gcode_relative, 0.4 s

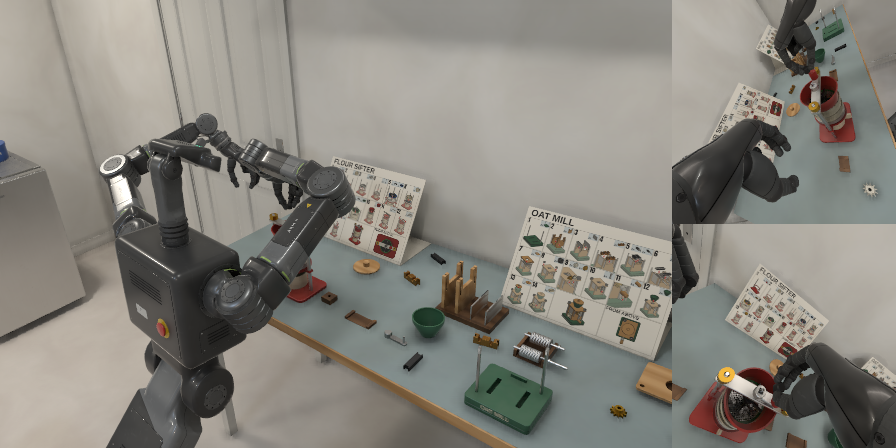R 449 116 302, 4 2 -100, 100 -1 4, 8, tips 15 33 124, 24 57 125, 6 56 126, -10 43 57, -22 42 51. L 456 345 306, 0 0 -100, -56 83 0, 36, tips 15 -21 125, 24 -72 126, 6 -72 125, -10 -40 66, -21 -39 60. Base. Camera -492 -1056 991, 62 64 -46, 70 -71 -6

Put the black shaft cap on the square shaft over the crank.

T1 G91 G1 X0.3 Y8.6 Z-21.2 A0.0 B0.0 C0.0 S0.0
T2 G91 G1 X0.1 Y-0.4 Z0.1 A0.0 B0.0 C0.0 S36.4
